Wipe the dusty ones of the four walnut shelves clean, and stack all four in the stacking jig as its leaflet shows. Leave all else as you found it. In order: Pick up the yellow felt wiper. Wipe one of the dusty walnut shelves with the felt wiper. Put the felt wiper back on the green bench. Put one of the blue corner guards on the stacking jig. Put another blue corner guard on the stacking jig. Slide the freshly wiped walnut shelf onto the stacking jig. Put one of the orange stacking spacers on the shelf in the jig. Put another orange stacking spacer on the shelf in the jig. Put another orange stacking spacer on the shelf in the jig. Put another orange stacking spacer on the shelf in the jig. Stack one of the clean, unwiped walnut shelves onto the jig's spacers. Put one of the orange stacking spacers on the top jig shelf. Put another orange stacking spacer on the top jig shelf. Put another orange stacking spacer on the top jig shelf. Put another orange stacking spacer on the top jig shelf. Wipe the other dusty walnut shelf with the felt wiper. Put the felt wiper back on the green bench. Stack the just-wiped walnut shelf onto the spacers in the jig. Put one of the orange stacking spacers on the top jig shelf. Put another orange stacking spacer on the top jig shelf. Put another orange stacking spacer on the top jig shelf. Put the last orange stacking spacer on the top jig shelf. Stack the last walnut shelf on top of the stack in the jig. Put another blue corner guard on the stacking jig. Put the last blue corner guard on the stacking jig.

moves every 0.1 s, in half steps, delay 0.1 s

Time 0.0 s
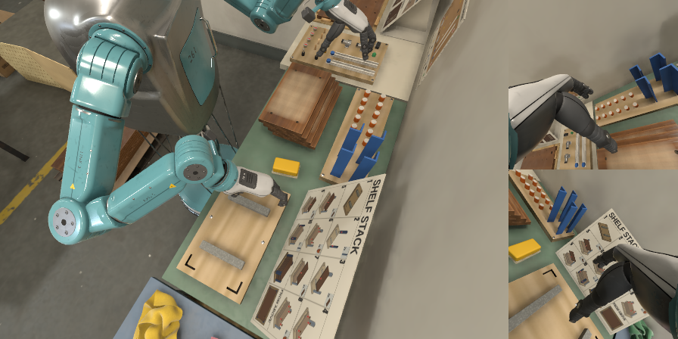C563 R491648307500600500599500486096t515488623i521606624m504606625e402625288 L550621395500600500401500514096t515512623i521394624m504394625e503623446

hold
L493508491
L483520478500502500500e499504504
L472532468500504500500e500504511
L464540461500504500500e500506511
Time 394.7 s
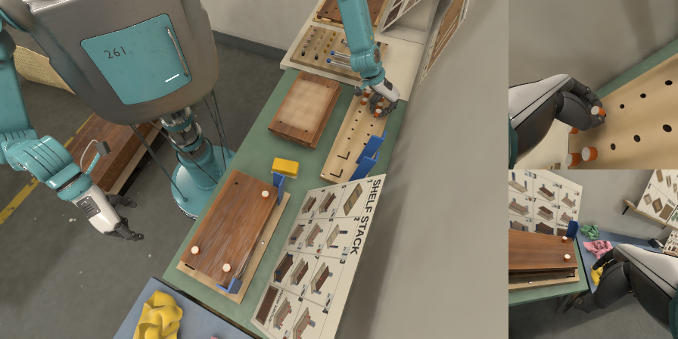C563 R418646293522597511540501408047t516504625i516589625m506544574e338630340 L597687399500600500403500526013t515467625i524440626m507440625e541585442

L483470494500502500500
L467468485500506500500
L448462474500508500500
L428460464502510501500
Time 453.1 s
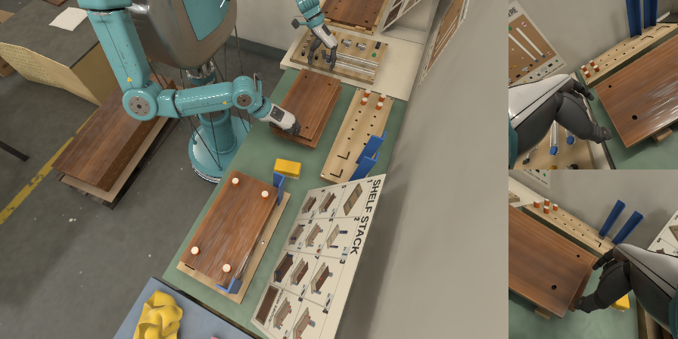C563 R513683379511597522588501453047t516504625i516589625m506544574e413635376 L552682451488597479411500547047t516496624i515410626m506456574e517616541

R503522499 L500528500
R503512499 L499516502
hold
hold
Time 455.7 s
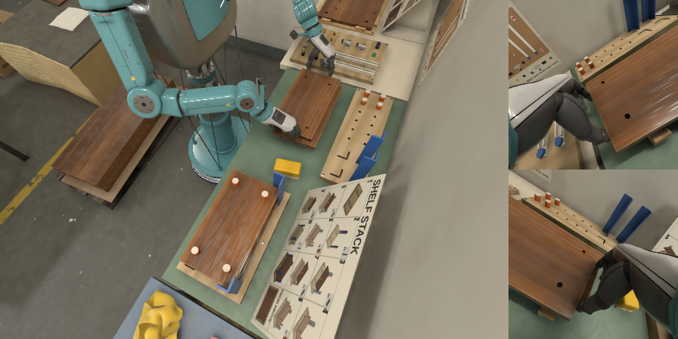C563 R515687381511597521588500453047t512504624i513589625m506544574e415636379 L551687449489597480411500546048t511496624i513411625m506456574e516618538

R506502513503498499500t504503500i502499500m500500499
Ri502498500m500500498 Lt507499501i504501501
hold
Rt504502501m500500498 Lt508499501
Ri502499501 Li504501500
R507500511t504501501 L490500486t509499500i504501500
R506498513m500500501 L490498486t509498500i504501500
R506496513t505502500i503499500 L490494486t510498501i504501501
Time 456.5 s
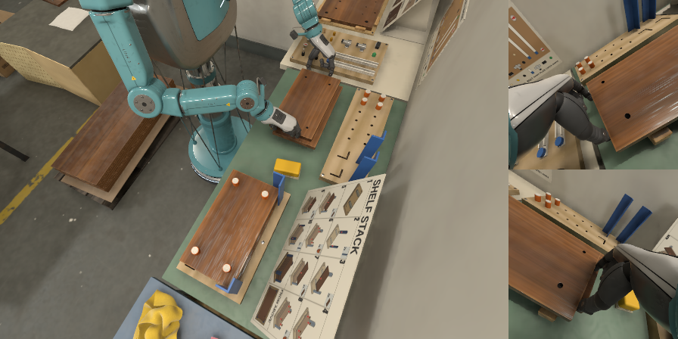C563 R515687381511597521588500453047t510504624i512589625m506544571e415636379 L551687449489597480411500545048t513496624i514411625m506456574e516618538

R506494513t505503500i503498500 L491492484
R506492513m500500499 L491490484t510499501i504501501
R506488513 L490488486t510499500
R507486515t505501501i503498501 L490486486t504499500i501503500m500500499
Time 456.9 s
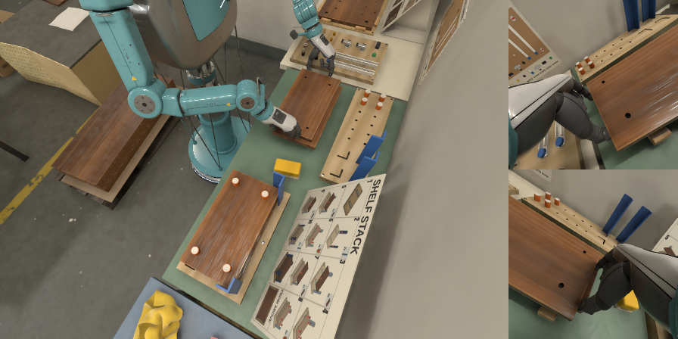C563 R515687381511597521588500453046t510506624i512590625m506544572e415636379 L551687449489597480411499546048t514496625i515410626m506456574e516618538

R507486515t506500501 L491486484t502499500m500500498
L493488485t502499500m500500497
R506492513t506501500m500500501 L492490486t503498500
Rt506502500i503497500
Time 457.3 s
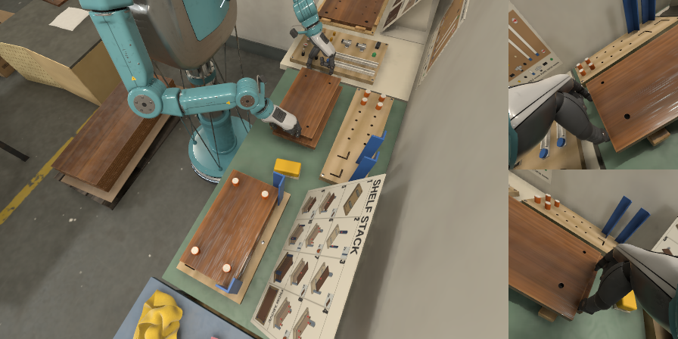C563 R515685381511597521588500453046t509505624i512590625m506544571e415636379 L551685448489597480411500545048t511496624i513411625m506456572e517618538

Rm500500499
Li503502501m500500499
Rm500500499
Rt505499501i503499501m500500501 Lt505500500i503501500m500500501
Rt505498501i503501501m500500503 Lt505502500i503499500m500500503
Rt505497500i503502500m500500503 Lm500500503
